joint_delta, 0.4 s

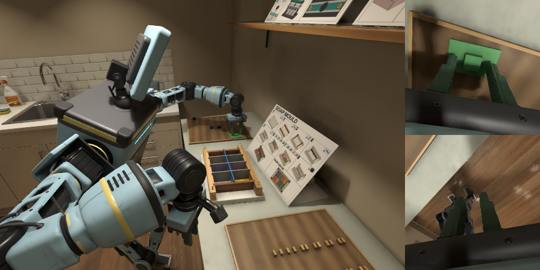R joints 153 69 -112 115 -73 96 58, 420 -360 200, 0 0 -100, -24 -97 0, 22. L joints 115 65 -97 82 91 -83 -55, 530 484 39, 0 0 -100, -95 -31 0, 45. Torso joints 416. Base. Camera 519 -677 674, -15 86 -49, 99 15 -4

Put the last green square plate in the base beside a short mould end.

L485497499496496516499500 B500500500
